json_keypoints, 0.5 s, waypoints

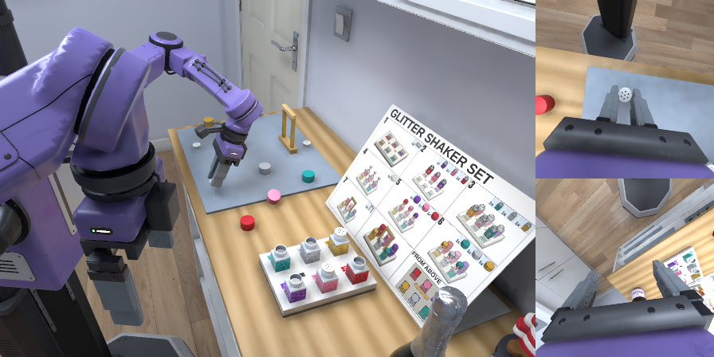R 334 -260 323, 0 0 -100, 0 100 0, 94. L 280 287 51, -37 -16 -91, -41 91 0, 24. Base. Camera 490 -527 654, -7 81 -59, 100 9 1
{"right": {"points": [333.4, -259.8, 443.4, 333.6, -316.8, 323.5, 333.5, -202.8, 323.4]}, "left": {"points": [323.9, 306.7, 160.5, 270.7, 307.2, 50.7, 288.4, 267.1, 50.7]}, "base": [0.0, 0.0, 0.000]}

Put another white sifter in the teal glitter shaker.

{"right": {"points": [334.4, -260.6, 443.0, 334.5, -317.5, 323.0, 334.4, -203.5, 323.0]}, "left": {"points": [418.8, 183.7, 222.0, 370.2, 173.1, 112.3, 378.5, 154.4, 112.3]}}
